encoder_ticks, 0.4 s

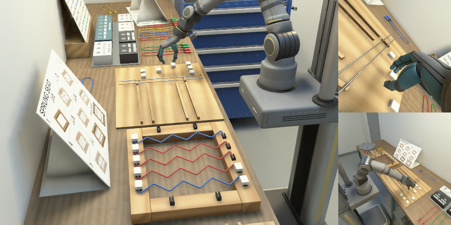R joints 76 27 37 109 21 24 -63, 444 -254 74, -2 0 -100, 100 0 -2, 31, tips 12 18 104, 20 61 105, 5 61 105. Torso joints 574. Base. Camera 621 1302 743, -10 -86 -51, -99 12 -2
2909,2360,2475,3286,2290,2318,1332,31,12,18,104,20,61,105,5,61,105,574,0,0,2048

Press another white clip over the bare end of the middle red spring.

2979,2473,2453,3174,2265,2375,1233,30,11,18,104,20,60,105,5,61,105,574,0,0,2048
